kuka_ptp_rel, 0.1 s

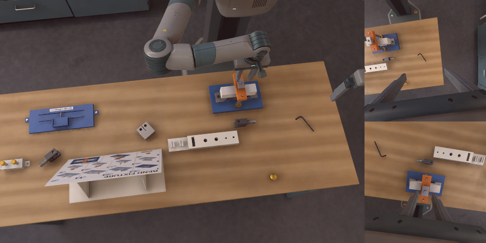R joints 103 29 -86 123 -74 92 95, 458 -80 225, -2 0 -100, -1 -100 0, 44. L joints 117 36 -94 81 -70 105 -133, 644 249 376, 0 0 -100, 0 100 0, 128. Torso joints 679. Base. Camera 1017 -410 1413, -32 4 -95, 12 99 0

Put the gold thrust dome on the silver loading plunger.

; hold
